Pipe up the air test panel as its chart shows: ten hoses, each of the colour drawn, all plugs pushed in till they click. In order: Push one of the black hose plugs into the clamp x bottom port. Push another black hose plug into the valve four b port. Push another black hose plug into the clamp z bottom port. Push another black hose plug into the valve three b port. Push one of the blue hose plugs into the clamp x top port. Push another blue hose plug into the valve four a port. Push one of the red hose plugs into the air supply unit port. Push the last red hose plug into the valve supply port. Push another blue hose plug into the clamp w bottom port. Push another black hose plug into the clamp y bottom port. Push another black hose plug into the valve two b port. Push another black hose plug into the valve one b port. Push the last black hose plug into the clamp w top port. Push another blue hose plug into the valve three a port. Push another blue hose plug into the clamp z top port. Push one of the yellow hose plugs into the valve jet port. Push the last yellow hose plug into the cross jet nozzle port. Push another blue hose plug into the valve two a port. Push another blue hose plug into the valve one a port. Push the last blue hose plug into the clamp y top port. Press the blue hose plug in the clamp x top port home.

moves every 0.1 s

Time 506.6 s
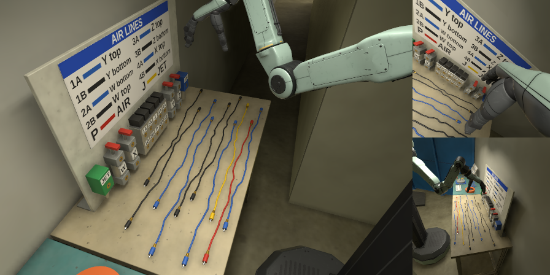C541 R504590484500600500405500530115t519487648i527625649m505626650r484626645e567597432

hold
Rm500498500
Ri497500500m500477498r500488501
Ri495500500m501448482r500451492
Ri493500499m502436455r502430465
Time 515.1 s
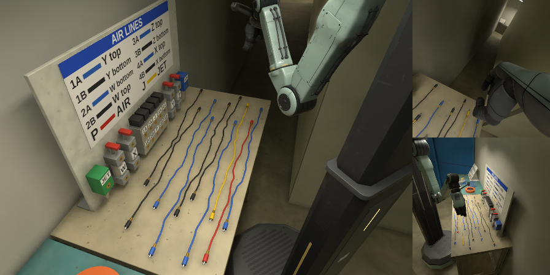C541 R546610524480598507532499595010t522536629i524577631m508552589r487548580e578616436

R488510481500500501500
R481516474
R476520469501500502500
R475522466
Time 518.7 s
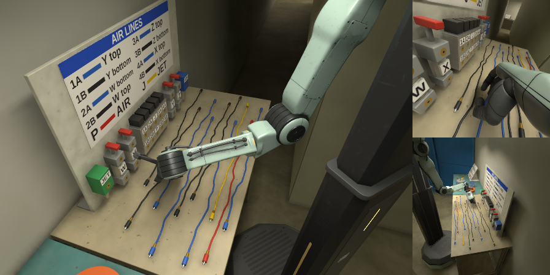C541 R465678409461591511531501595010t522536629i524577631m508552589r487548580e562615403

hold
hold
R492503503t500503500i500496500
R483506506t500505500i500495500
R480507507i501494500
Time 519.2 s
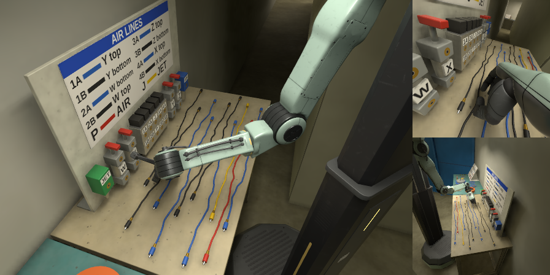C541 R461679411461591511531501595006t522538629i524574631m508552589r487548580e558614402

R480507508i501494500
R480507507
R480507506t500501500
R483511505t500503500
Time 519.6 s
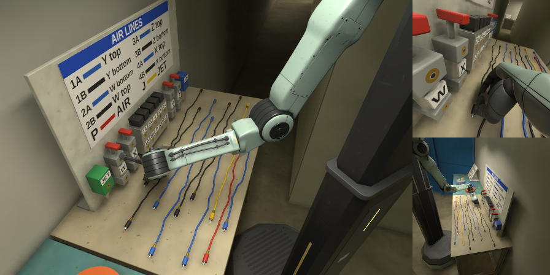C541 R452682414461591512531501595000t522541629i525568631m508552589r487548580e549610401

R488515503t500503500
R496516501t500500499i500498499
R503515499t500503498i500495498m500500498r500500498
R512508497t500499500i500500499m500500501r500500501
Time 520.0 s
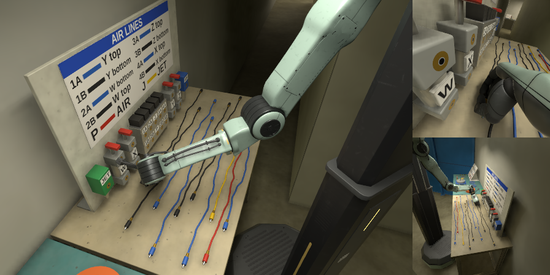C541 R449689414460591512531501595000t524543628i525566630m508552589r487548579e544608400

R517503495t499502500i500498499m500500499r500500499
R514503497t498501502i500502501m500500501r500500501
Rt497501502
hold
